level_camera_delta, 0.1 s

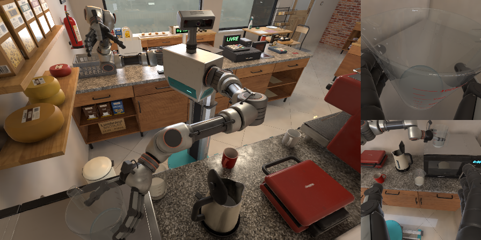R -331 237 803, 42 42 -81, -88 -2 -47, 126, tips 0 -75 145, 23 74 147, 0 74 147, -23 74 147. L -177 456 181, -56 31 -77, -81 0 59, 110, tips 0 67 145, 23 -63 147, 0 -60 147, -23 -58 147. Base. Camera 824, 1 63 78, 100 -1 0

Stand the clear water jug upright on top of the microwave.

R500500500 L500500500500500500501t500501500i500500500m500499500r500499500 B500500500
